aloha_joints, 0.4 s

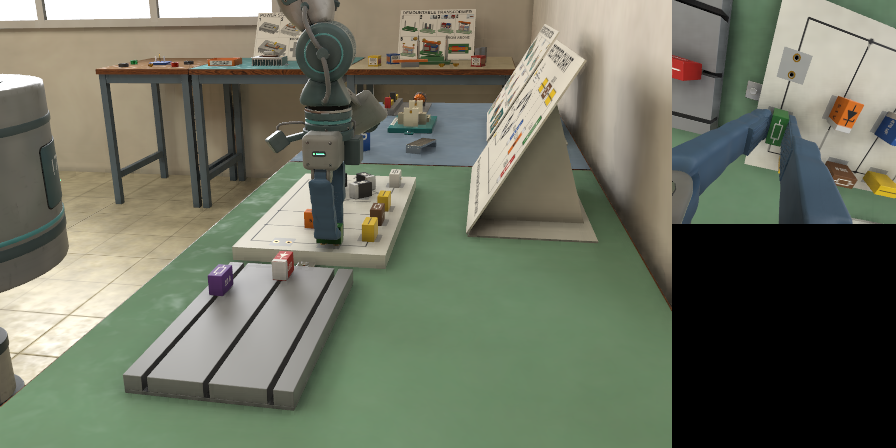R joints 24 56 101 2 23 7, 530 -217 40, 0 1 -100, 54 84 1, 17. Torso joints 280. Base. Camera 221 -1076 356, 33 89 -32, 94 -35 -2
[0.417, 0.978, 1.759, 0.039, 0.404, 0.118, 0.19, 0.280, 0.000, 0.000, 0.000]

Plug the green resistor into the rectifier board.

[0.416, 1.002, 1.752, 0.044, 0.382, 0.113, 0.00, 0.280, 0.000, 0.000, 0.000]
